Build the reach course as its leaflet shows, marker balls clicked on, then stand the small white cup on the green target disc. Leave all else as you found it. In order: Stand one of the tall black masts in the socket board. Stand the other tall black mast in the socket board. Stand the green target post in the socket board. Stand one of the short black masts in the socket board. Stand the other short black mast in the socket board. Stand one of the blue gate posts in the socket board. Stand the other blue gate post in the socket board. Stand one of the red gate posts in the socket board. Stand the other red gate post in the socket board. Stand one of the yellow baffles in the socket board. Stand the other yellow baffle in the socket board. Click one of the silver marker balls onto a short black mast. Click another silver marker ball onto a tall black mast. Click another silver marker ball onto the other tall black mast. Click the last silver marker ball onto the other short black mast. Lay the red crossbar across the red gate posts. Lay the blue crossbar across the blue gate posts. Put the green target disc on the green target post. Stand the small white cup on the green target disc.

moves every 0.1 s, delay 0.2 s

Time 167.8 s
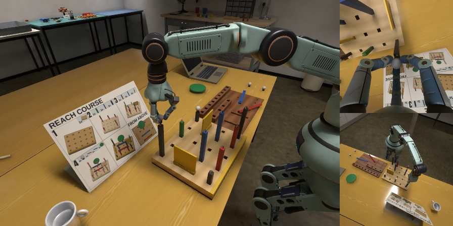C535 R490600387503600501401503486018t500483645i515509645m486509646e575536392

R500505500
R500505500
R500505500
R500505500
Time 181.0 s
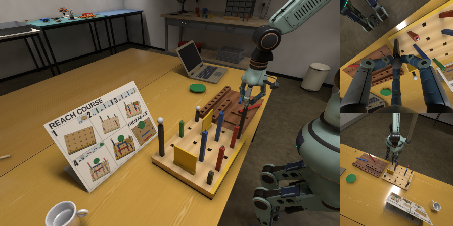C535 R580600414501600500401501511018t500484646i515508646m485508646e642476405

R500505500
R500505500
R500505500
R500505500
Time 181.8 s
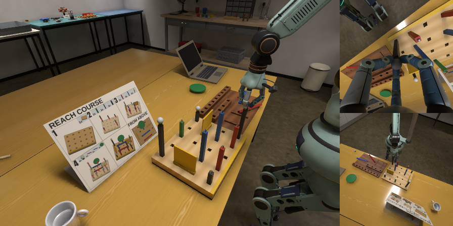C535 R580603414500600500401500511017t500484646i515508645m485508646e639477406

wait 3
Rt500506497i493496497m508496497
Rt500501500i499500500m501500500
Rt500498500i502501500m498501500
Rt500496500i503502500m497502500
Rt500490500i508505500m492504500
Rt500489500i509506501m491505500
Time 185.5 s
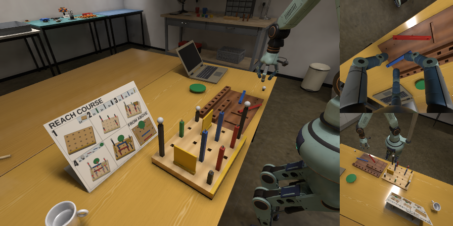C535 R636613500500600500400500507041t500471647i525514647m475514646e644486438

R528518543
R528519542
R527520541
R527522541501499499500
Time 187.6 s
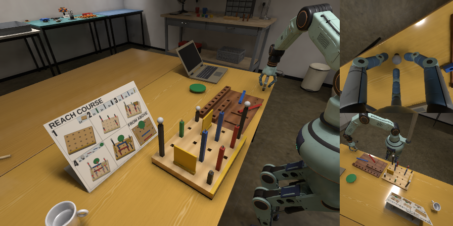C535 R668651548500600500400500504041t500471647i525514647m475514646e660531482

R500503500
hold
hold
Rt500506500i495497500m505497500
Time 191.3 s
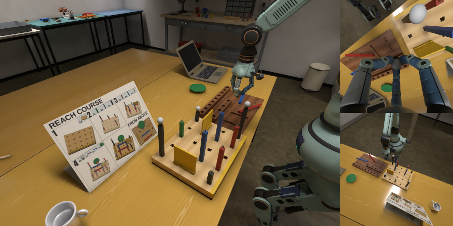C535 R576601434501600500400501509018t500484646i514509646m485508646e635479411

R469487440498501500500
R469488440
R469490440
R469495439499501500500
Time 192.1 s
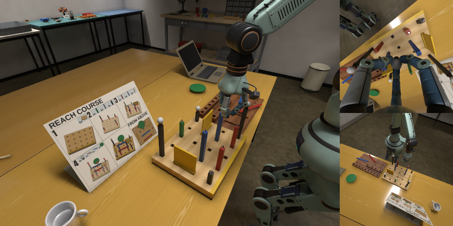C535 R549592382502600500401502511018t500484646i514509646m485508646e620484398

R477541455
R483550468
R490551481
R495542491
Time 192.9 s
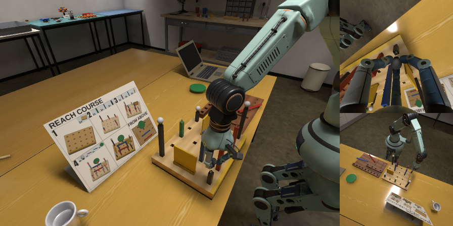C535 R536623353501600499401501512018t500484646i514509646m485508646e595504382

hold
hold
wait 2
R500501500501500500500
R500503499502501500500
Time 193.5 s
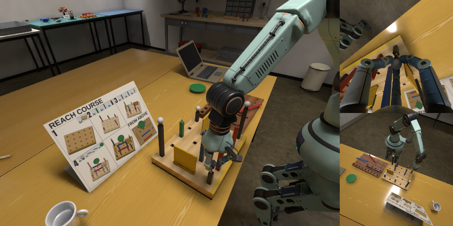C535 R536623353501600498401501512018t500484646i514509646m485508646e595504382

R501505499
R501506500501500500500
R500506500
R500506500
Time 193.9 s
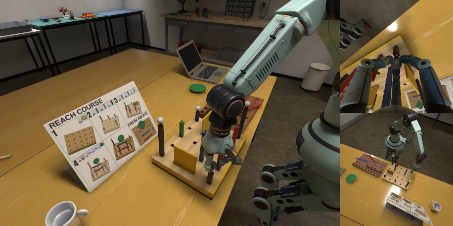C535 R536625353501600500401501513018t500484646i514509646m485508646e595504381

R500506500
R500505500
R500505500
R500505500
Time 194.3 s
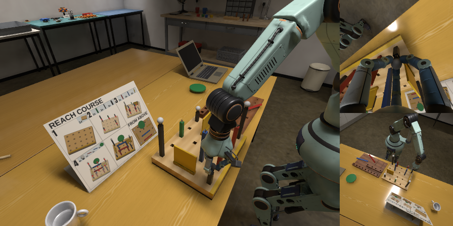C535 R536627353501600501401501513018t500484646i514509646m485508646e594506380

R500506500
R500506500
R500506500
R500505500
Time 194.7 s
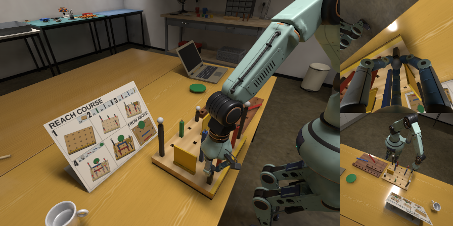C535 R536630353501600501401501513018t500484646i514509646m485508646e593507380

R500505500
R500500500
Ri487493493m514494493
hold
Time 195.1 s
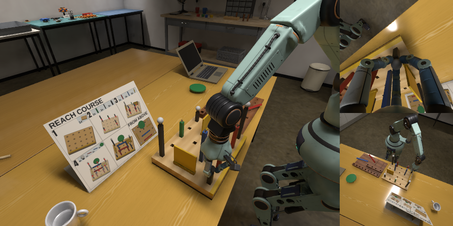C535 R536631353501600501401501513017t500484645i514508645m485508645e592508380

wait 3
Rt500508497i489494495m511495495
Rt500503499i496498498m504498498
Rt500499500i501500500m499500500
Rt500497500i502501500m498501500
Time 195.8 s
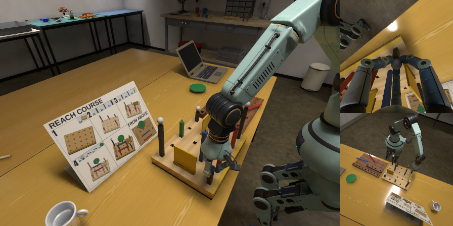C535 R536630353501600501401501513019t500483646i515509646m484509646e592508380

Rt500495500i504502500m496502500
Rt500484500i514508500m487508500
hold
Ri509506501m491505501
hold
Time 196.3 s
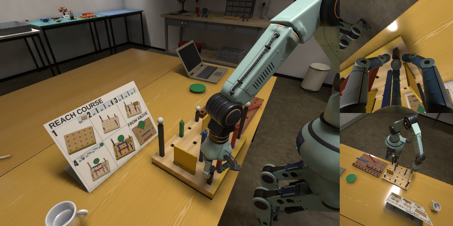C535 R536631353501600501401501513044t500469646i526515646m474515646e592508380

hold
R500499500t500500501i501500500
R500491500
R500481500
R501468502
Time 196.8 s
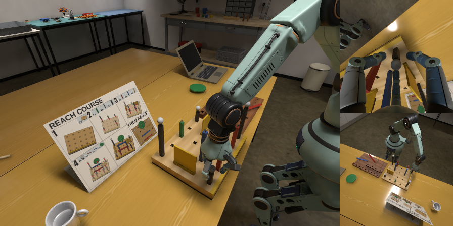C535 R536630353501600501401501513052t500466646i529517647m471516647e592508380

R502457504
R504453510500502500500
R507454518499504500500
R510461528499505499500
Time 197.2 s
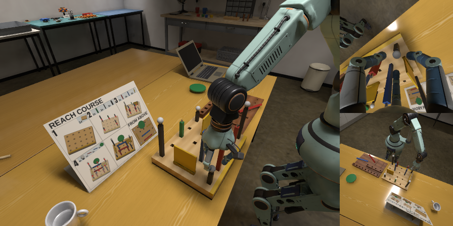C535 R536614355500600501401500513052t500466647i530517647m471516647e601498384

R512468537499507499500
R514479543499508499500
R516487548499509499500
R516495549499509498500
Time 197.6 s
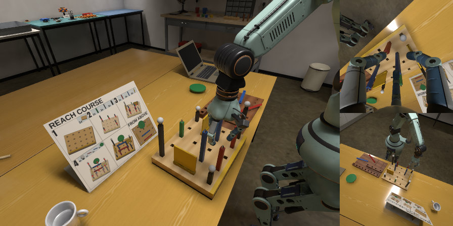C535 R540600366500600499402501521052t500466647i530517647m471516647e609490391

R516501549500509498500
R516504548500510499500
R517506548499510499500
R518507548499509499500
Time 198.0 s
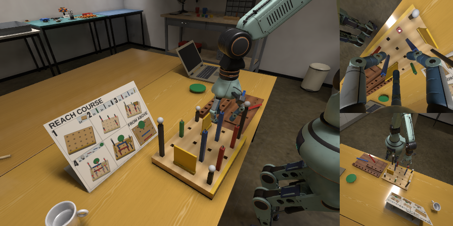C535 R547597387502600497406503534052t500466647i530517647m471516647e617485400

R519507547500509499500
R522507547500509498500
R523507546500509498500
R524507546500509499500
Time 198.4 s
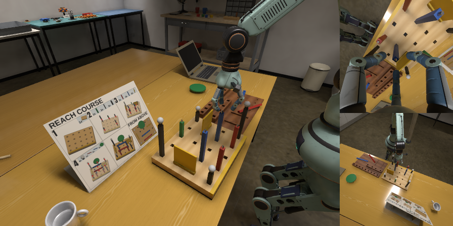C535 R556600411503600494413505549052t500466647i530517647m471516647e623483408

R526508545500510499500
R528508544500510498500
R528507542500509498500
R529507541499509498500
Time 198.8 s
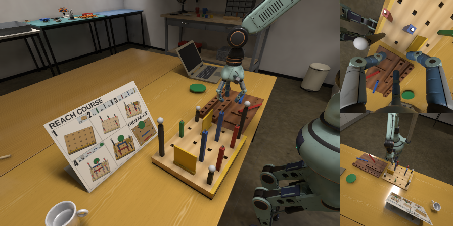C535 R567603431503600492421507561052t500466647i530517647m471516647e627483414

R531507540499509498500
R533508540500509498500
R534508539500509498500
R535508538500509498500
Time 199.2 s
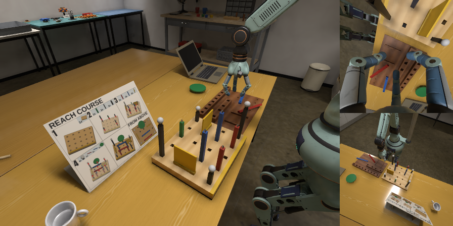C535 R578606447504599490429510570052t500466647i530517647m471516647e629483419

R535510537500509498500
R534514536500509497500
R533518535500509497500
R532523533500508498500
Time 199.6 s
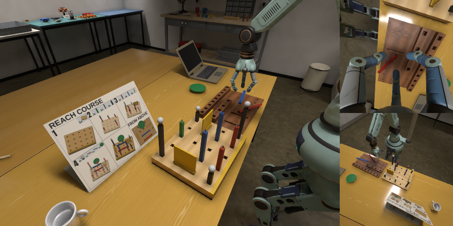C535 R595610466505599487442513580052t500466647i530517647m471516647e631485429

R530528531500507498500
R525535527501506498500
R520541522501505498500
R514545516500504499500
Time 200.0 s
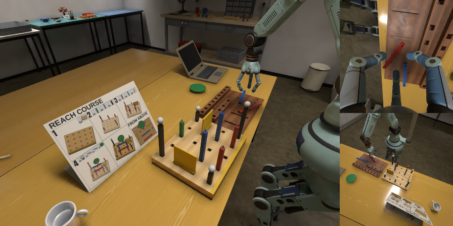C535 R607619478506599486451515586052t500466647i530517647m471516647e630490438

R508546510
R504538505501501499500
R501527501
R500514499
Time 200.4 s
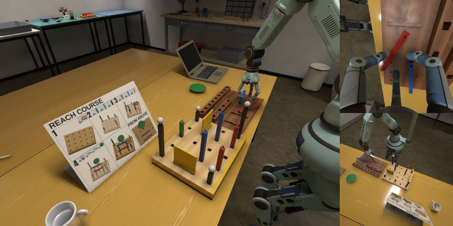C535 R614638486506599485456517588052t500466647i530517647m471516647e627502453

hold
R500500500
hold
hold
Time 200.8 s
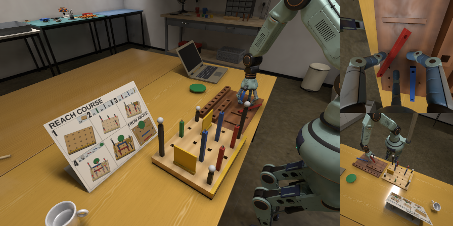C535 R615646486507599485457516589052t500466647i530517647m471516647e625507457

R500501500
R500503499
R500504498
R500505498
R501505498
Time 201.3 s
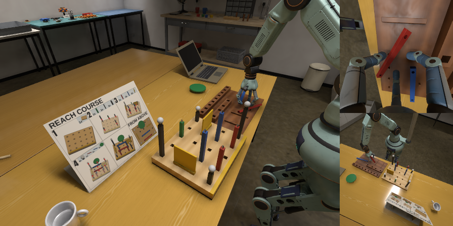C535 R615646486507599486457516589052t500466647i530517647m471516647e625507457

R501505498
R501505498
R500505498
R500505499
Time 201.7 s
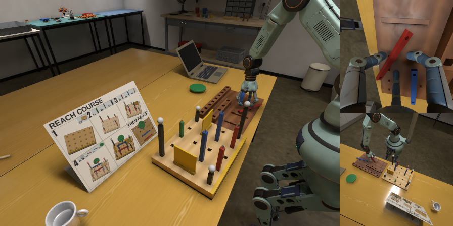C535 R615649485507599486457516589052t500466647i530517647m471516647e624508458

R501505499
R501505499
R500505499
R500505499
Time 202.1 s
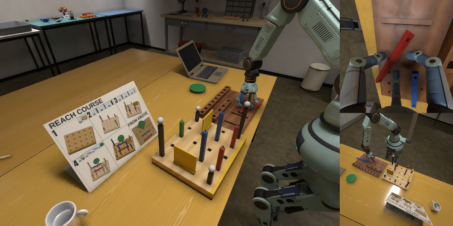C535 R615651484507599486457516589052t500466647i530517647m471516647e624510459

R501505500
R501505500
R500505500
R500505499
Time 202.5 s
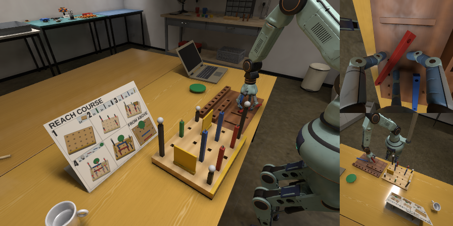C535 R615653484507599486457516589052t500466647i530517647m471516647e623511460

R500505499
R500500500m500501500
hold
hold
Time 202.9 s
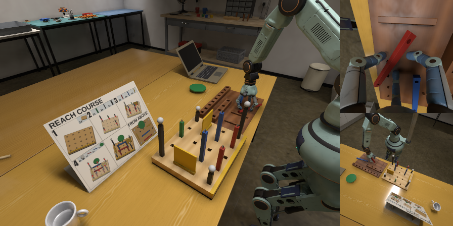C535 R615654484507599486457515589052t500466647i529517646m470516646e623512460

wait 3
R501500497t500510500i492495500m508496500
R502500496t500513500i490494500m510494500
Rt500513499i490494500m510494500
R500500500t500506500i490495500m509494500
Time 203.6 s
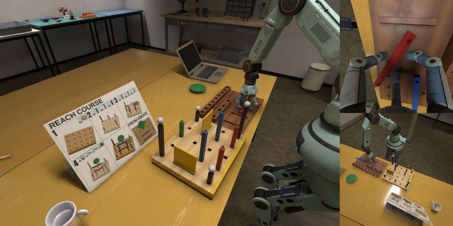C535 R615654484507599486457516589049t500468647i528516647m472516647e623512460

Rt500505500i495498500m504497500
Rt500501500i498499500m502499500
Rt500506498i494496497m506497497
Rt500510496i489493494m512493494
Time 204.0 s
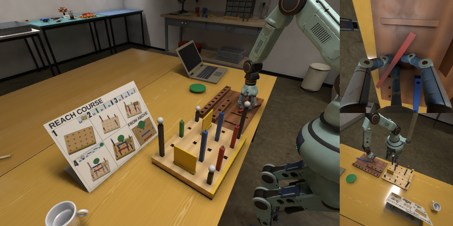C535 R616654483507599486457516589022t500481647i517510647m483510647e623512460

Rt500511495i487492493m513492493
Rt500509496i492494496m508494496
Rt500508497i498495499m501495499
Rt500506498i503496501m497495501
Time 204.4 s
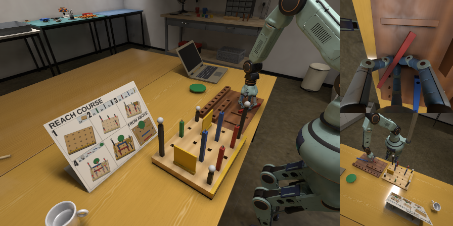C535 R616654483507599486457516589011t500484646i509508644m491508644e623512460

R500498500t500505498i505497502m495496502
R500490500500501500500t500504498i506498502m494497502
R498480500501502500500t500503498i506499501m494498501
R491474502505506498500t500502499i504499501m495499501
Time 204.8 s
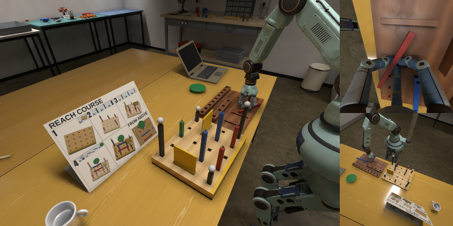C535 R616653483507599486457516589012t500484647i510507645m490508645e624511459

R484475505509510496500t500502499i501500500m499500500
R479481506511513496500i498499499m502499499
R477488507512514497500t500504499m503498499
R477492508513514497500i497497499
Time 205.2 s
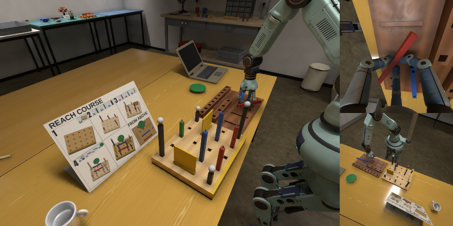C535 R612644485509599493465510593017t500483646i514508646m486508646e623504453

R478494507514514497500
R478496507514514498500i498498499
R477498507514514499500t500503499i500499500m500499500
R477499507514514500500t500502499i501499500
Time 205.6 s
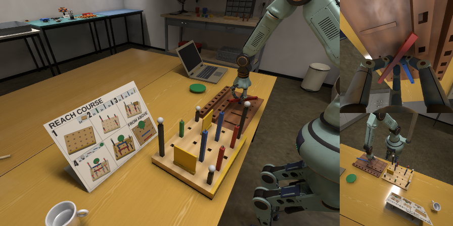C535 R602640488514599510486492599015t500483647i512508646m487508646e618502446

R477499507514514500500i501499500m499499500
R478499507514514501500i501499500
R478500507514513501500t500501499i501500500m499500500
R478500507515513502500m499500500
